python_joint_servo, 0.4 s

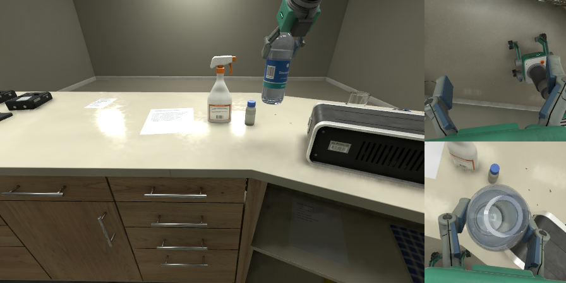R joints 165 11 -2 87 -22 -40 19, 614 -414 300, 60 -16 -79, -25 -97 0, 67. L joints 151 2 -2 71 -1 -80 -3, 563 321 240, 0 0 -100, 0 -100 0, 116. Torso joints 230. Base. Head -21 30. Camera 129 -33 358, 81 -31 -50, -35 -94 0
right.servo_j([2.873, 0.194, -0.031, 1.517, -0.389, -0.704, 0.329])
right.gripper.move(0.067)
left.servo_j([2.643, 0.039, -0.043, 1.241, -0.013, -1.398, -0.054])
left.gripper.move(0.116)
torso.move(0.230)
base.move(0.000, 0.000, 0.000)
head.move(-0.361, 0.522)

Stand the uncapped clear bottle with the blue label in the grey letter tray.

right.servo_j([2.887, 0.201, -0.011, 1.534, -0.388, -0.702, 0.307])
right.gripper.move(0.060)
left.servo_j([2.644, 0.040, -0.043, 1.244, -0.013, -1.396, -0.054])
head.move(-0.359, 0.521)
